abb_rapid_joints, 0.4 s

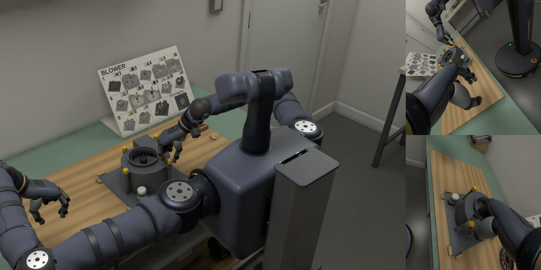R joints 90 35 -89 122 68 -61 38, 435 4 140, 0 0 -100, 58 81 0, 5, tips 15 33 124, 16 60 125, 7 45 62, -10 43 56, -22 42 51. L joints 97 91 -88 96 128 -95 -82, 371 443 186, 0 0 -100, 3 100 0, 40, tips 15 -19 124, 24 -74 125, 6 -75 125, -10 -41 66, -22 -39 60. Torso joints 631. Base. Camera -538 649 1050, 64 -52 -57, -62 -79 2
T_ROB_R: MoveAbsJ [89.6,35.1,-88.7,122.2,68.5,-60.6,38.3], vmax, fine, tool0;
T_ROB_R: g_MoveTo 5.1;
T_ROB_R: Set_thumb [15.1,32.5,124.2];
T_ROB_R: Set_index [15.6,60.2,125.0];
T_ROB_R: Set_middle [6.5,45.1,62.4];
T_ROB_R: Set_ring [-9.9,43.1,55.7];
T_ROB_R: Set_little [-21.7,41.6,50.8];
T_ROB_L: MoveAbsJ [96.9,91.2,-88.1,96.4,128.0,-94.9,-82.1], vmax, fine, tool0;
T_ROB_L: g_MoveTo 39.9;
T_ROB_L: Set_thumb [14.9,-19.4,124.3];
T_ROB_L: Set_index [23.5,-74.0,125.2];
T_ROB_L: Set_middle [6.4,-74.6,125.3];
T_ROB_L: Set_ring [-9.9,-40.5,65.7];
T_ROB_L: Set_little [-21.6,-38.8,59.7];
Set_torso [630.9];
Set_base [0.0,0.0,0.0];

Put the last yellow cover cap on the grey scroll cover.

T_ROB_R: MoveAbsJ [88.8,35.1,-89.2,122.1,67.4,-60.1,38.3], vmax, fine, tool0;
T_ROB_R: g_MoveTo 0.0;
T_ROB_R: Set_thumb [15.9,39.8,122.3];
T_ROB_R: Set_index [16.6,52.9,122.8];
T_ROB_R: Set_middle [6.5,44.6,62.7];
T_ROB_R: Set_ring [-10.0,42.5,55.9];
T_ROB_R: Set_little [-20.9,40.8,51.4];
T_ROB_L: Set_thumb [15.0,-19.5,124.3];
T_ROB_L: Set_index [23.5,-74.1,125.2];
T_ROB_L: Set_middle [6.4,-75.0,125.3];
T_ROB_L: Set_ring [-10.0,-40.9,65.2];
T_ROB_L: Set_little [-21.3,-38.8,59.8];
